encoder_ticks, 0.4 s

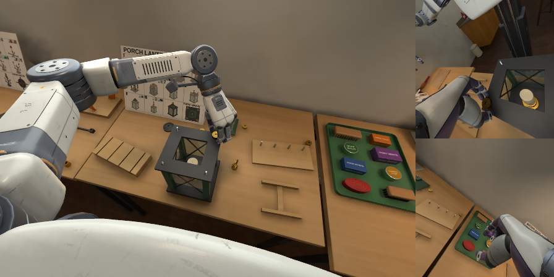R joints 86 101 -77 131 76 -65 35, 416 -408 1106, 0 0 -100, 100 -2 0, 22, tips 15 21 124, 15 73 125, 6 43 74, -10 40 66, -21 40 59. L joints 78 34 -86 91 116 -80 -80, 463 73 983, 0 0 -100, 70 72 0, 29, tips 16 -27 123, 23 -70 125, 6 -70 125, -10 -40 65, -21 -39 59. Torso joints 754. Base. Head 14 55. Camera 120 16 1454, 56 14 -82, 24 -97 0
3029,3194,1175,3533,2917,1305,2445,22,15,21,124,15,73,125,6,43,74,-10,40,66,-21,40,59,2933,2430,1075,3088,3369,1134,1133,29,16,-27,123,23,-70,125,6,-70,125,-10,-40,65,-21,-39,59,754,0,0,2048,2204,2674

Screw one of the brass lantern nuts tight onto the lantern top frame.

3028,3193,1174,3531,2916,1306,2444,22,15,21,124,15,73,125,6,44,74,-10,40,65,-21,40,60,2933,2504,1061,3181,3320,1295,1355,33,15,-23,124,23,-71,125,6,-71,125,-9,-40,66,-21,-39,60,754,0,0,2048,2205,2674
